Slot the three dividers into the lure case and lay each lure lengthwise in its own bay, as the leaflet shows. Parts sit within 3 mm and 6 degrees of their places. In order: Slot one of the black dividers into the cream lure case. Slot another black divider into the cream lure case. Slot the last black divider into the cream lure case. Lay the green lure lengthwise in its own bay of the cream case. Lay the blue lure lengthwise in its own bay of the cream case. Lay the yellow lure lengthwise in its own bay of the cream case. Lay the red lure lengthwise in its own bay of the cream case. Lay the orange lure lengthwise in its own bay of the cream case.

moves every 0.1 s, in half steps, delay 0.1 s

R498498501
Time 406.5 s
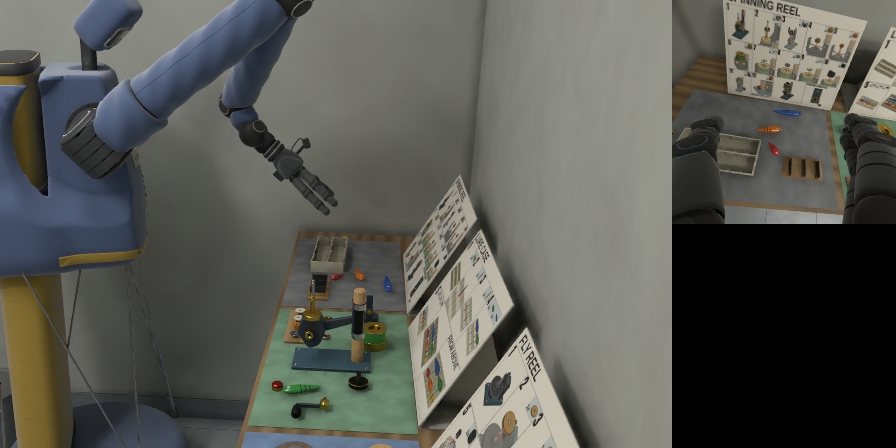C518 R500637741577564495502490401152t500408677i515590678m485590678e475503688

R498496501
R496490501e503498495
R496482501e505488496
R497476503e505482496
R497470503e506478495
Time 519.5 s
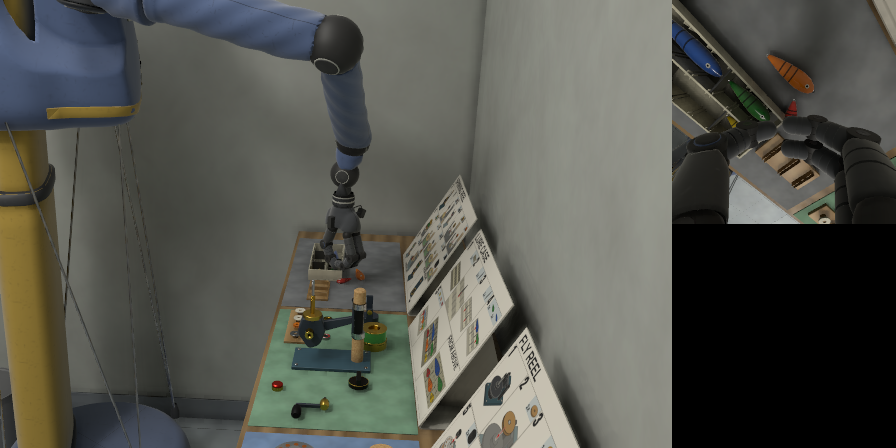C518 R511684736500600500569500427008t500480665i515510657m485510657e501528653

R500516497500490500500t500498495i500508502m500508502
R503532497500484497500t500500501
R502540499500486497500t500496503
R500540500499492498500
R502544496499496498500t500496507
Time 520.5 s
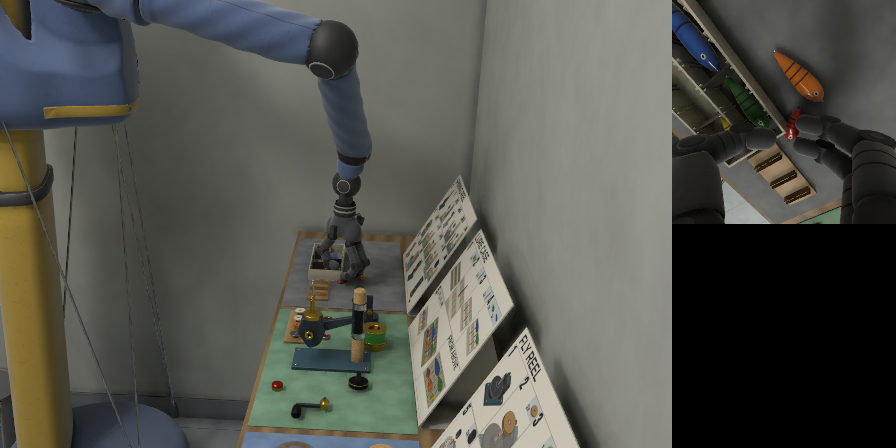C518 R511691736497600502576503435020t500480648i515523660m485523660e501532655

R501500502500500500500t500489518i500502500m500502500
Rt500487519
R497510503t500486516
Rt500485514
hold
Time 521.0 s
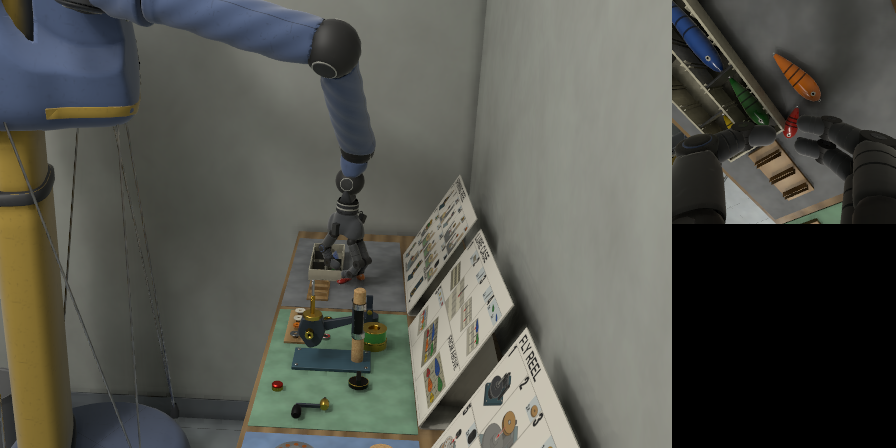C518 R512688736496600503576505436022t500479656i515524660m485524660e501530653

R494518502t500483512
R494516502t500482512
R496514501t500481511
Rt500480511
R494514502t500479510
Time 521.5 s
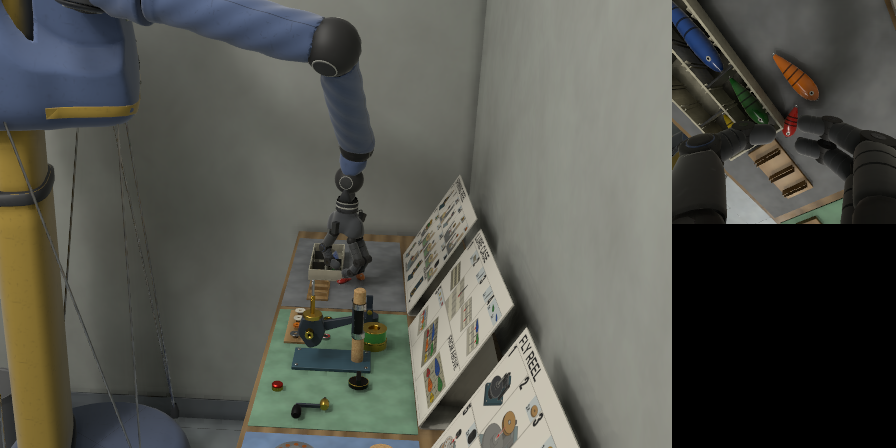C518 R512688736497600503576504436023t500479659i515524660m485524661e501529653

R491512502t500479509
R491510502
R491510502
R497500503t500499497i500504500m500504500
R493490504t500501495
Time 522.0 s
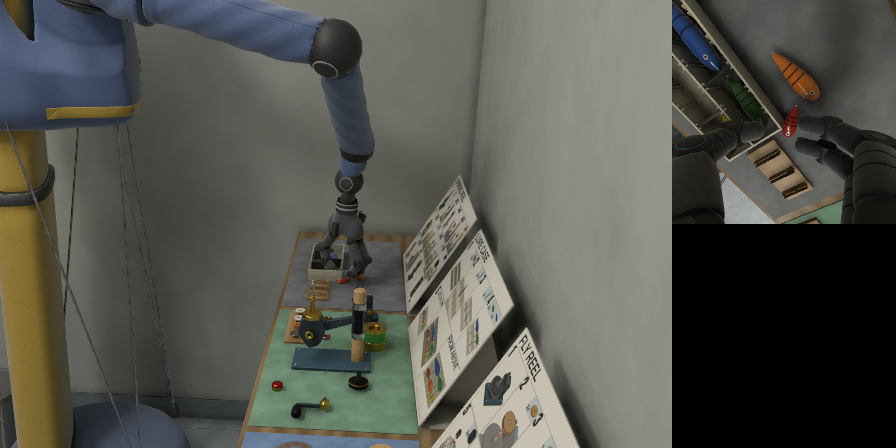C518 R512688736496600503576505436039t500463666i515525660m485525661e501530653

R491476505497502497500t500503494
R494456505496508495500t500505495
R495444504496514495500t500505497
R497448503496514495500t500504498
R498460501496510495500t500503499
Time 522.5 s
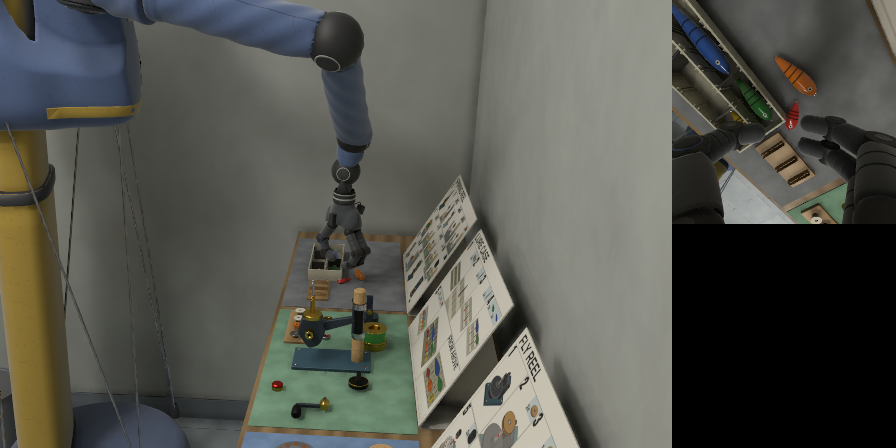C518 R511679736500600501572501430038t500468659i515528660m485528661e502524651

R497478503497506497500
R500490503
hold
hold
R494496508501508502500t500496500i500504499m500504499
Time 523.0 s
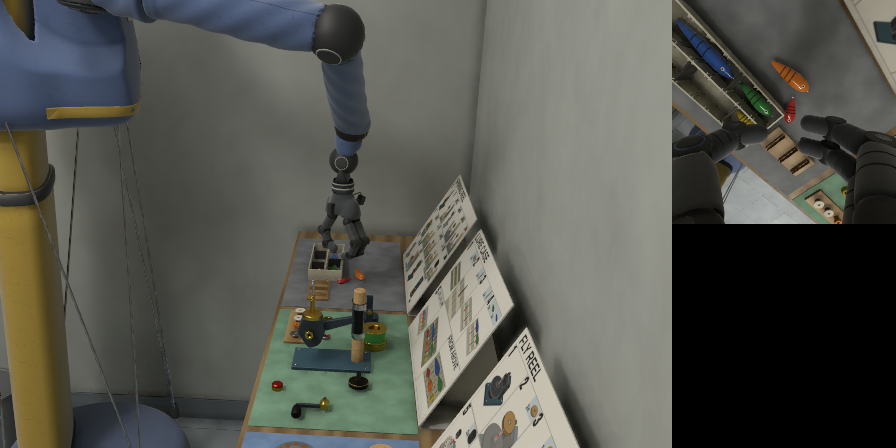C518 R511676736501600500569499428036t500470658i515528660m485528661e502522651

R489496515503516500500t500492505i500513509m500513509
R484498524506526500500t500486515i500518517m500518517
R479498531506536500500t500475517i500526516m500526516
R476496537507542502500t500471512i500526509m500526509
R476496539510546502500t500470505i500526503m500526503
